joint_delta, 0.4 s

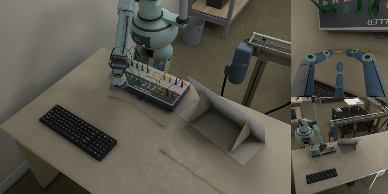R joints -19 56 79 -18 57 -30, 506 122 94, -18 -30 -94, 45 82 -35, 38, tips 0 -27 147, 23 13 147, -23 14 147. Torso joints 313. Base. Camera 1338 881 1147, -58 -39 -71, -56 83 0

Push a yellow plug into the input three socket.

R428546476337560456499t500500500i500501500m500500500
